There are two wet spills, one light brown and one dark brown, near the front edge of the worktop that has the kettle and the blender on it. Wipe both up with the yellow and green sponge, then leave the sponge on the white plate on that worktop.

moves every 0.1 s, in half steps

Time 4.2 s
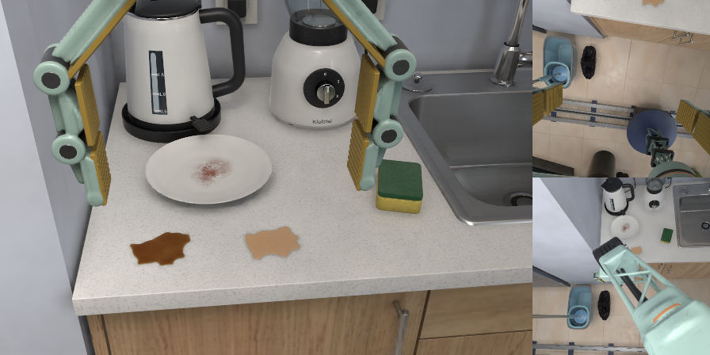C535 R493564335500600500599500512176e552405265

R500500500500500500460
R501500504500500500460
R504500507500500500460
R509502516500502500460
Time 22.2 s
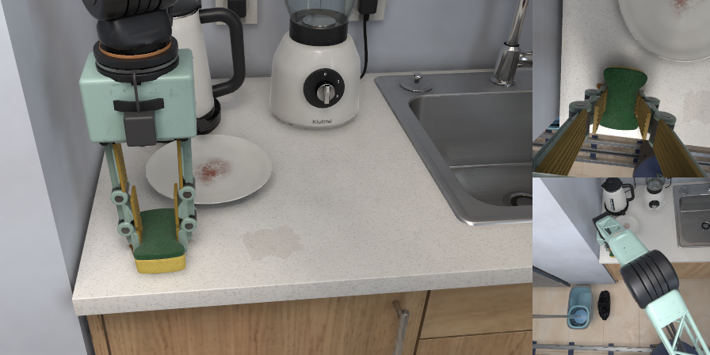C535 R464627398500600500599500512044e520475320

R479504497
R480504499
R480504499
R480506499
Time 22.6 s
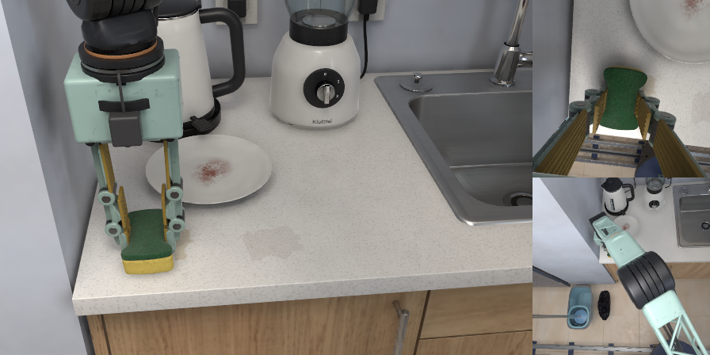C535 R460627398500600500599500512044e518476320

R479504500
R479504503
R483506508
R488506514
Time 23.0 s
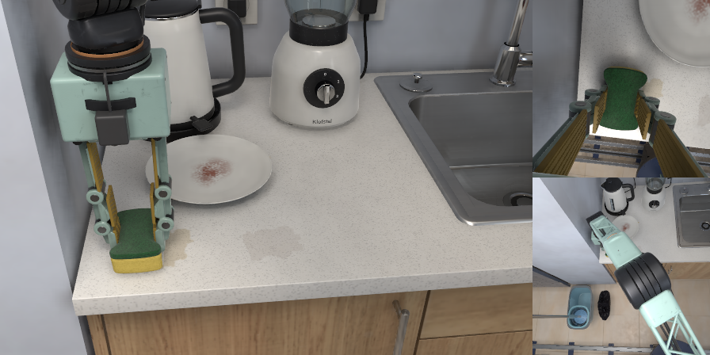C535 R457627399501600500599499512044e516479320

R491504516
R495506518
R498504513
hold
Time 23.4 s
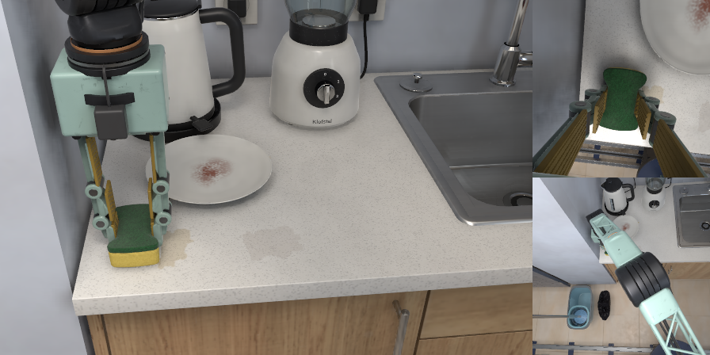C535 R456627402500600500599500512044e516482321

R500504494
R502506487
R502504482
R503504479
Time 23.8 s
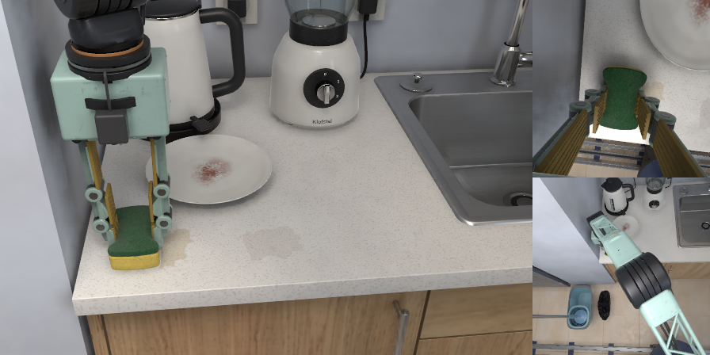C535 R456627399499600501599500512044e517479320

R503504479
R503504479
R503506479
R503504479
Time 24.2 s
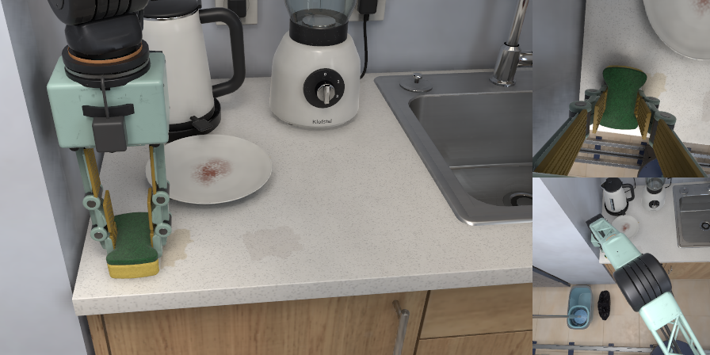C535 R456627395500600501599500512044e516476318

R502504482
R502504487
R502506493
hold
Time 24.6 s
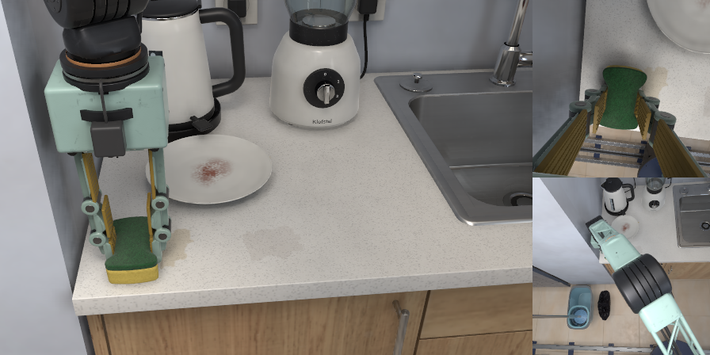C535 R457627393500600501599500512044e516474317

hold
hold
R501504501
R501504507
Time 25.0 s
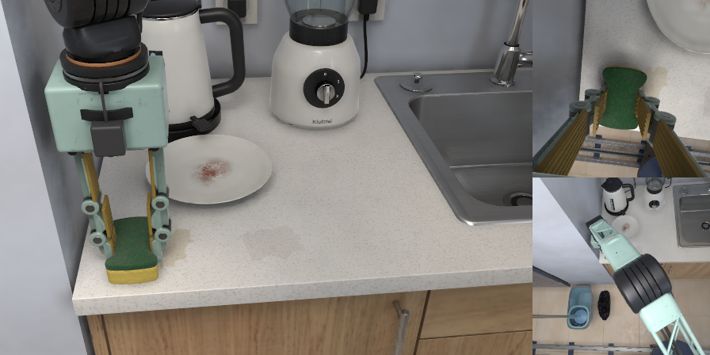C535 R457627394500600500599500512044e516475317

R502506514
R503506519
R509504519
R515504516
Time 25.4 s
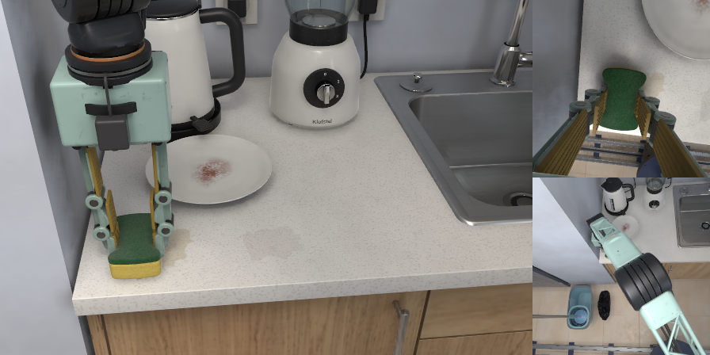C535 R457627396500600500599500512044e517477319

R519504512
R521504508
R522504504
R524504503
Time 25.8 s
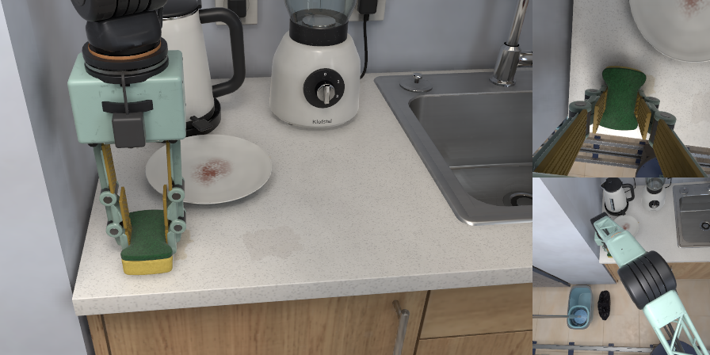C535 R461627398499600500599501512044e519475320

R524504503
R522504504
R522504504
R524504503
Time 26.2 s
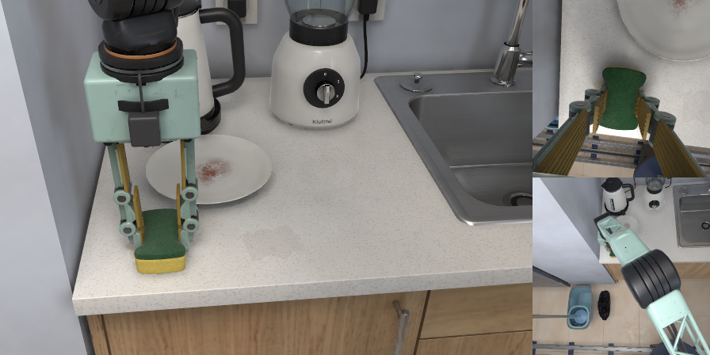C535 R465627399499600500599501512044e521474320

R523506501
R523506501
R523504501
R524504503
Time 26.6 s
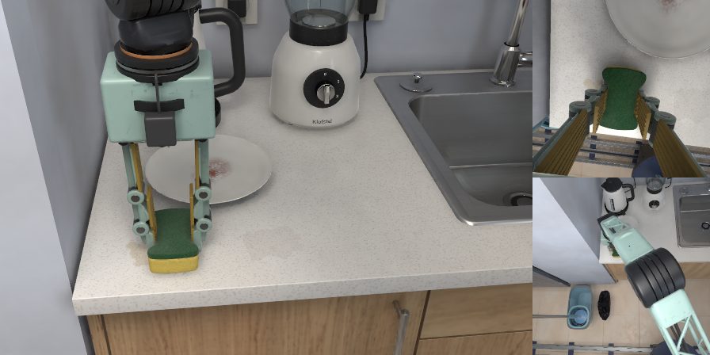C535 R470627399499600500599501512044e524472321

R522506504
R522506504
R524504503
R524504503
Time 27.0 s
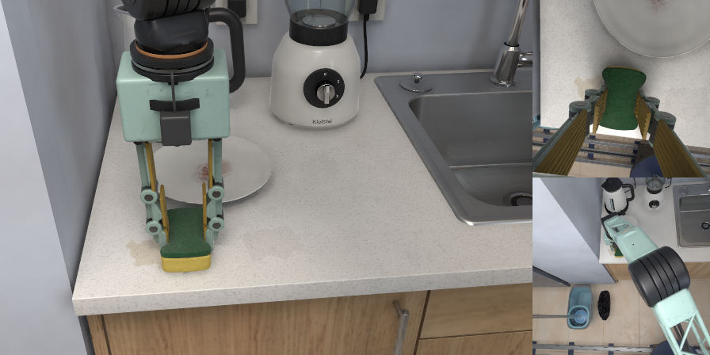C535 R474627399499600500599501512044e526470322

R524504503
R524504503
R524504503
R521506503
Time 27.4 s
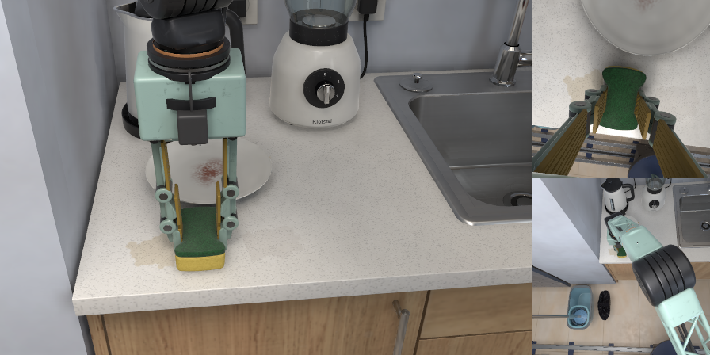C535 R478627400499600500599501512044e528469322

R521506503
R524504503
R524504503
R524506503
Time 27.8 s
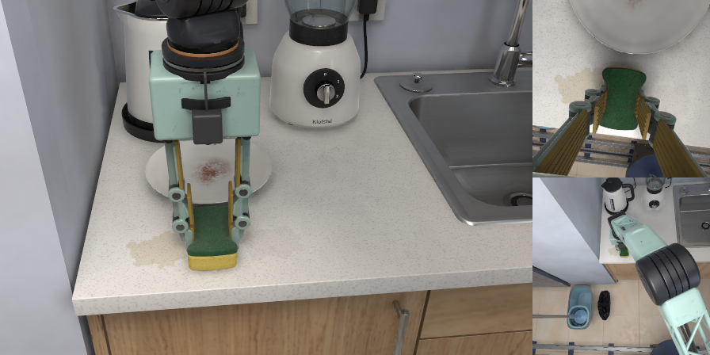C535 R482627400499600500599501512044e530468323

R524506503
R523504501
R518504502
R514504501
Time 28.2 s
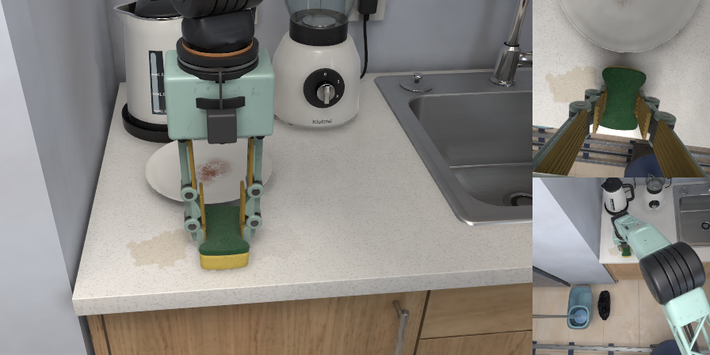C535 R485627401499600500599501512044e533466323

R510504502
hold
hold
hold
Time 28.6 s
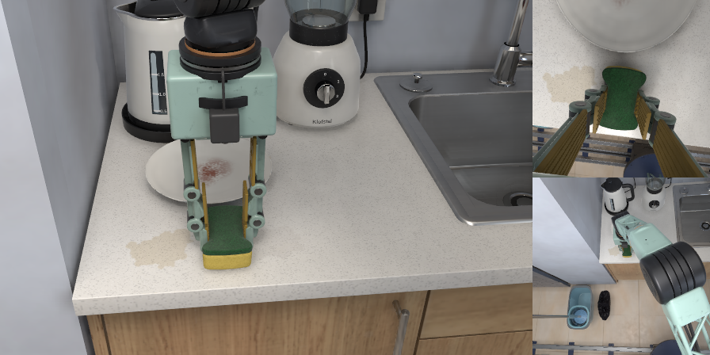C535 R486627401499600500599501512044e533466324

hold
R507504502
R511504503
R517504504
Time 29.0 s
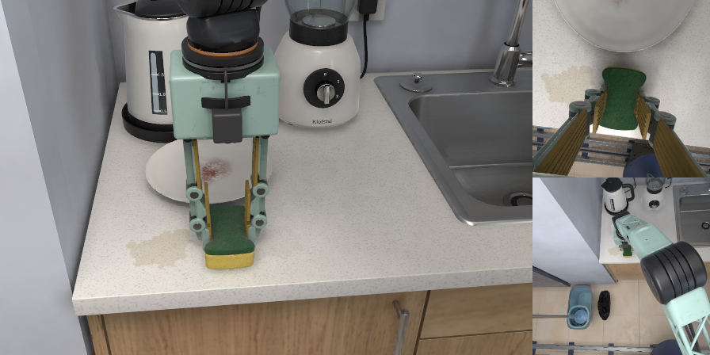C535 R487627401499600500599500512044e533466324

R521504505
R524504506
R525504504
R525504504
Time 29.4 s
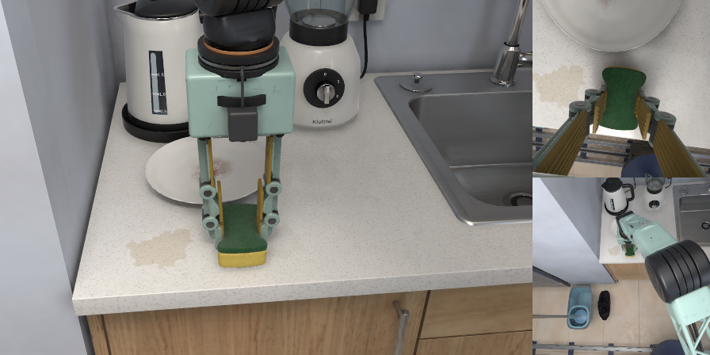C535 R492627402499600500599501512044e536465324

R524504503
R524506503
R524504503
R524504503
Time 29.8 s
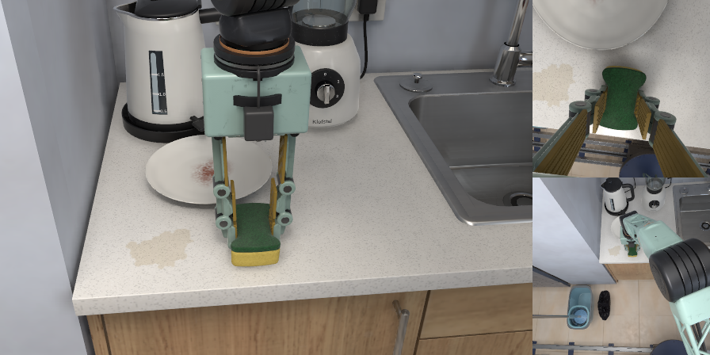C535 R496627402499600500599501512044e538464325

R524506503
R524506503
R527504503
R527504503
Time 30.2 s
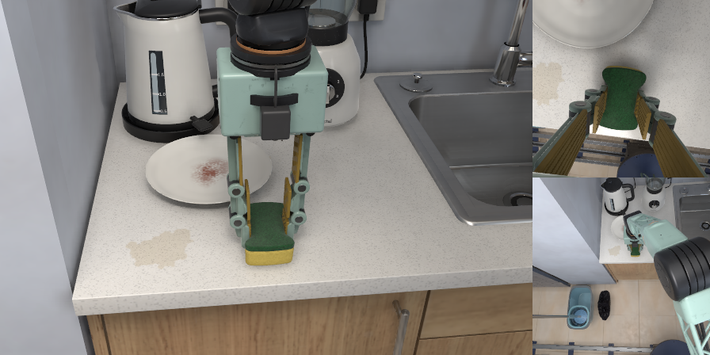C535 R500627403499600500599501512044e541463326

R524504503
R524504503
R524504503
R525504504
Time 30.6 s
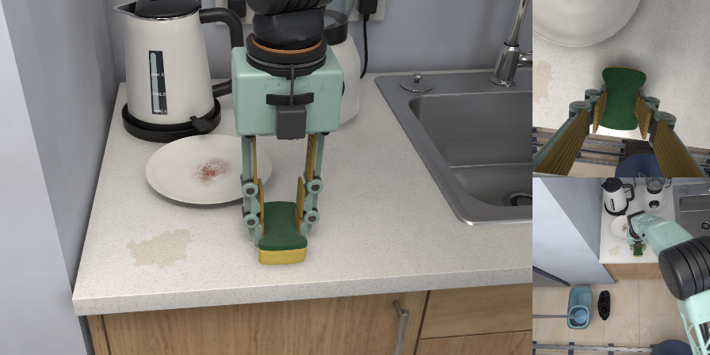C535 R505627403499600500599501512044e544462326

R524504503
R525504501
R525504501
R524504503
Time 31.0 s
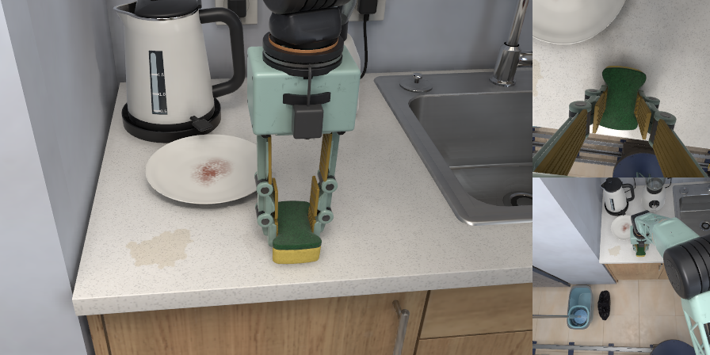C535 R509627404499600500599501512044e546461327

R524504503
R524504503
R525504504
R525506504
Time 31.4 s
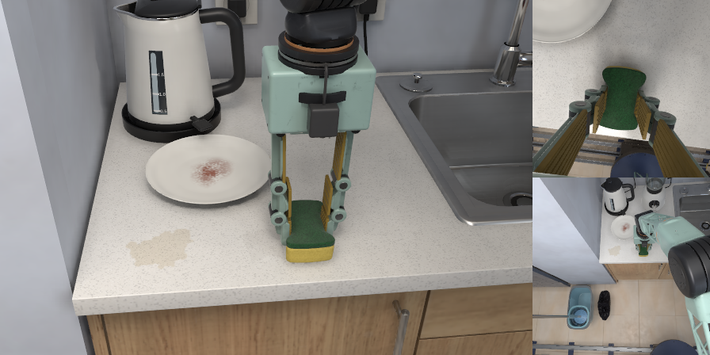C535 R514627404499600500599501512044e549460328

R524506503
R523504501
R524504503
R521506503
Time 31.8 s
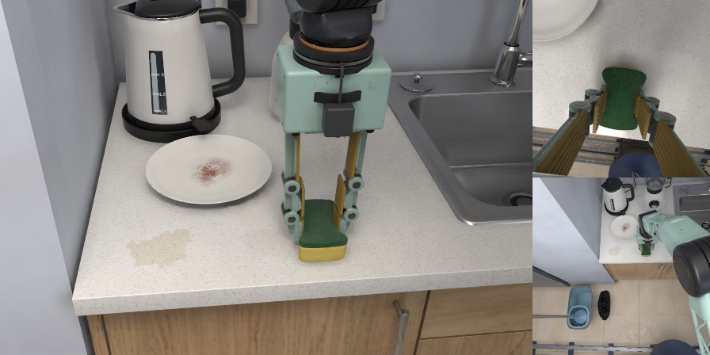C535 R518627405499600500599501512044e551459328

R517506501
hold
R506504500
hold
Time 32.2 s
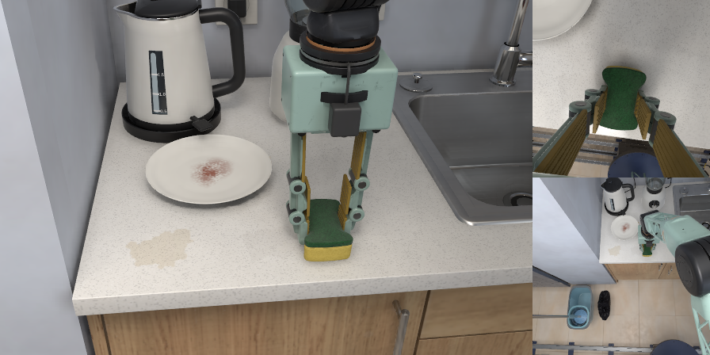C535 R519627405499600500599501512044e552459328

hold
hold
hold
hold
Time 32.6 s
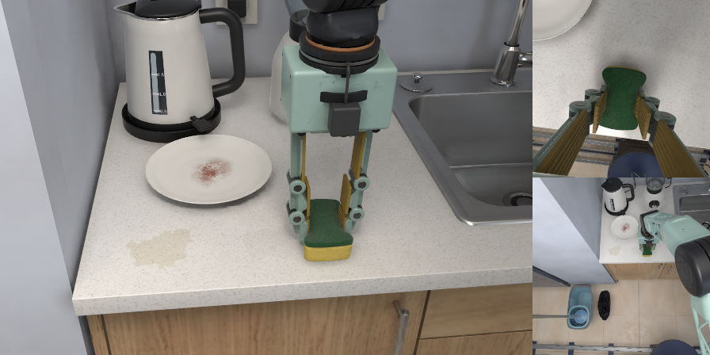C535 R519627405499600500599501512044e552459329

hold
hold
hold
hold
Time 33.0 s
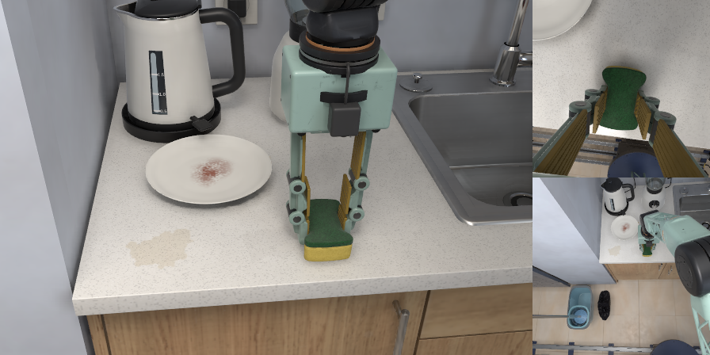C535 R519627405499600500599500512044e552459329

hold
hold
hold
hold
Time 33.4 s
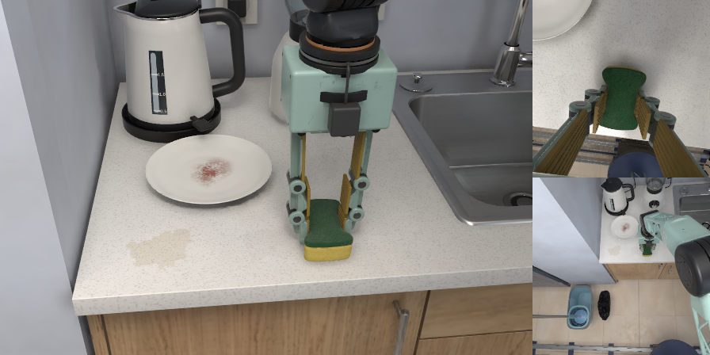C535 R519627405499600500599500512044e552459329

hold
hold
hold
hold
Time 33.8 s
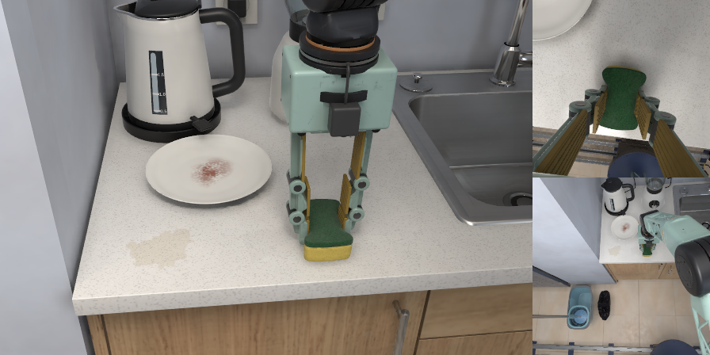C535 R519627405499600500599500512044e552459329

hold
hold
hold
hold
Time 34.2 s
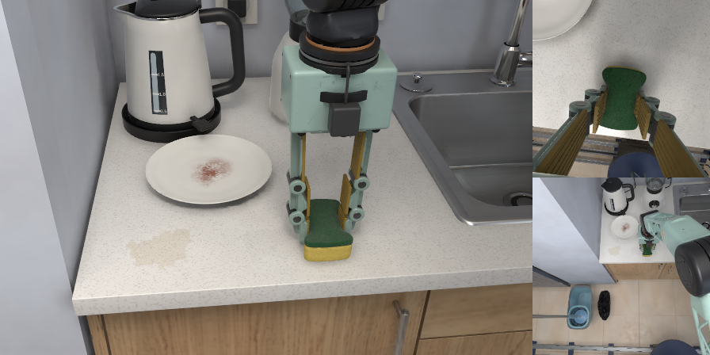C535 R519627405499600500599500512044e552459329

hold
hold
hold
hold
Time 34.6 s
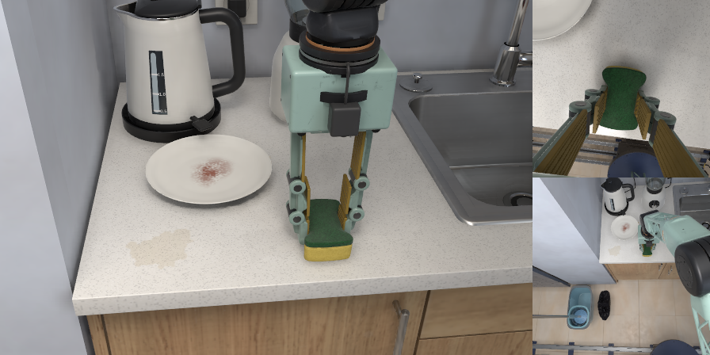C535 R519627405499600500599500512044e552459329

hold
hold
hold
hold
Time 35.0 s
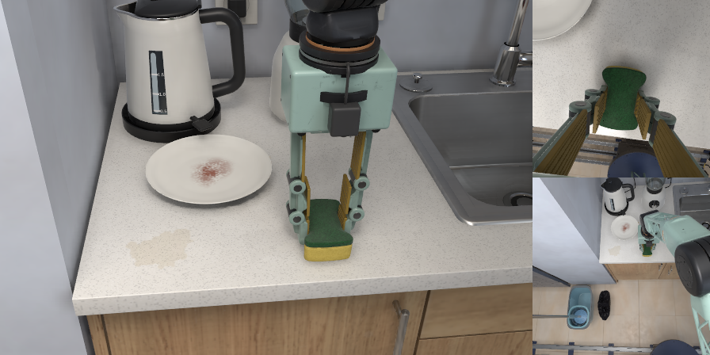C535 R519627405499600500599500512044e552459329

hold
hold
hold
hold
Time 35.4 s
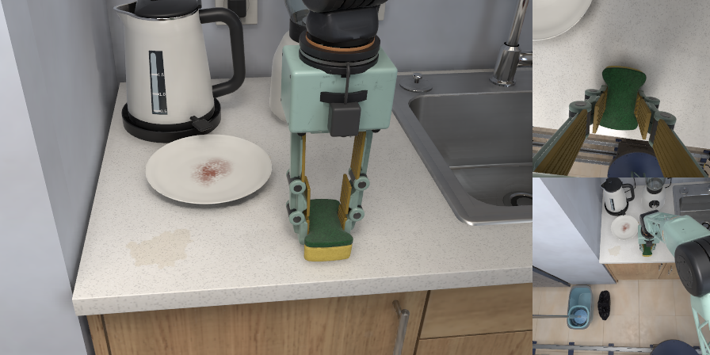C535 R519627405499600500599500512044e552459329

hold
hold
hold
hold
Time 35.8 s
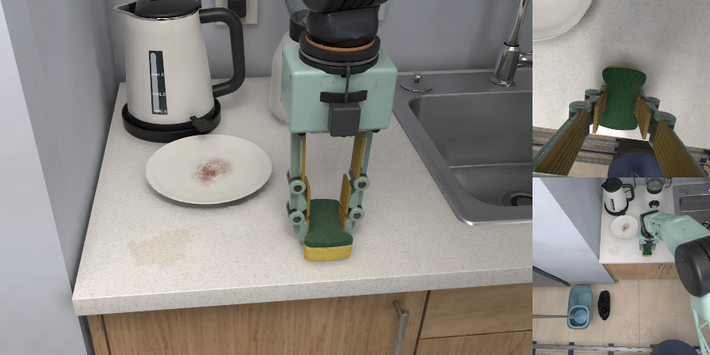C535 R519627405499600500599500512044e552459329

hold
hold
hold
hold
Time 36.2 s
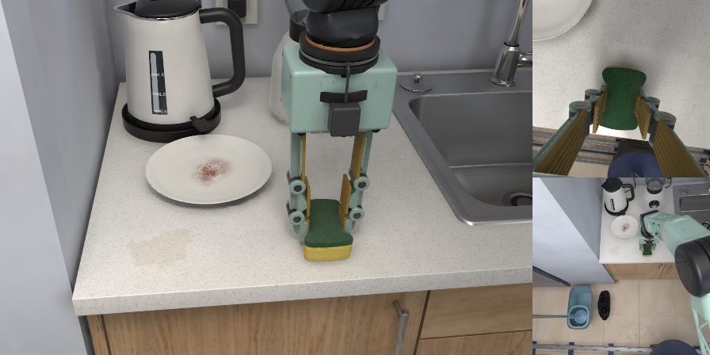C535 R519627405499600500599500512044e552459329

hold
hold
hold
hold
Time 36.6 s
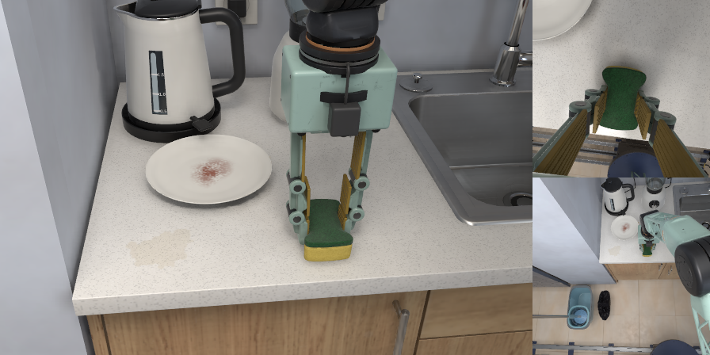C535 R519627405499600500599500512044e552459329

hold
hold
hold
hold
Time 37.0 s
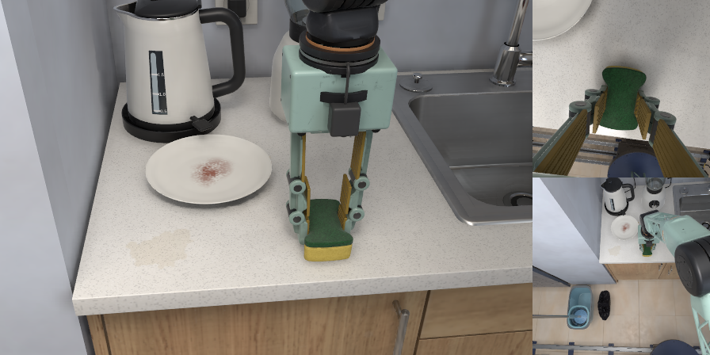C535 R519627405499600500599500512044e552459329

hold
hold
hold
hold
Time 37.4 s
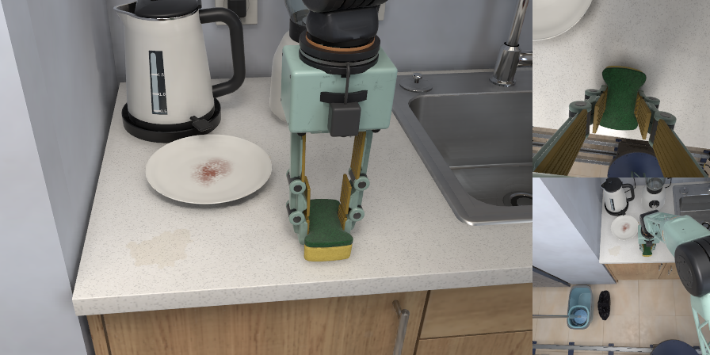C535 R519627405499600500599500512044e552459329

hold
hold
hold
hold
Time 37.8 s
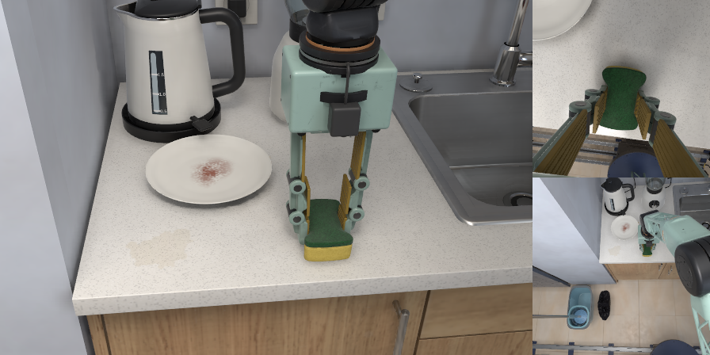C535 R519627405499600500599500512044e552459329

hold
hold
hold
hold
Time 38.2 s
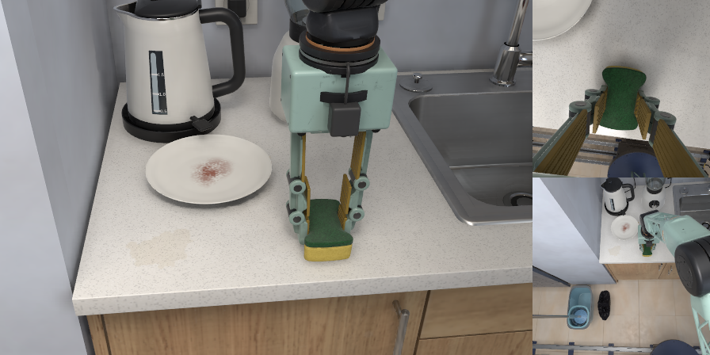C535 R519627405499600500599500512044e552459329

hold
hold
hold
hold
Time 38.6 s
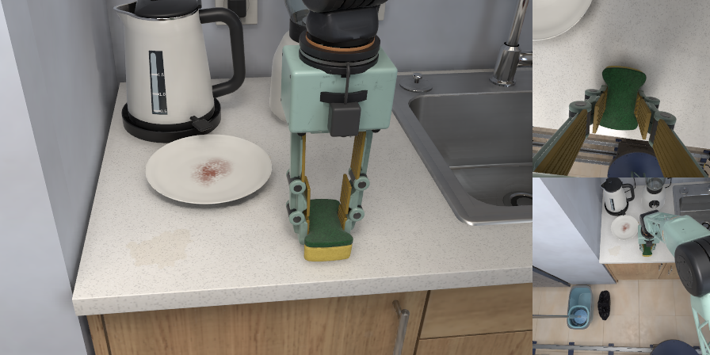C535 R519627405499600500599500512044e552459329

hold
hold
hold
hold
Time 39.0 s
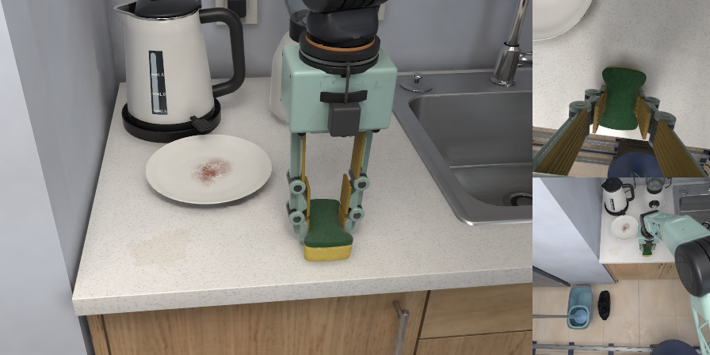C535 R519627405499600500599500512044e552459329

hold
hold
hold
hold
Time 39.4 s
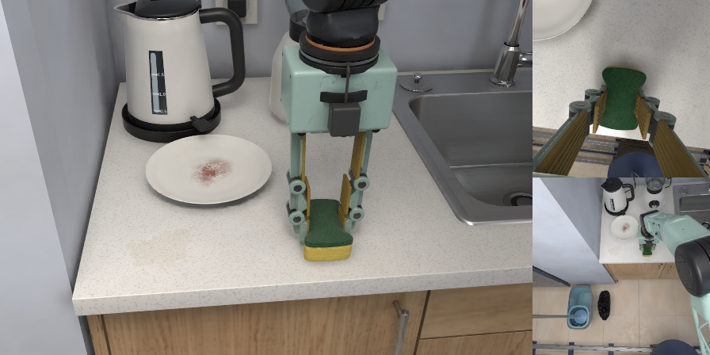C535 R519627405499600500599500512044e552459329

hold
hold
hold
hold
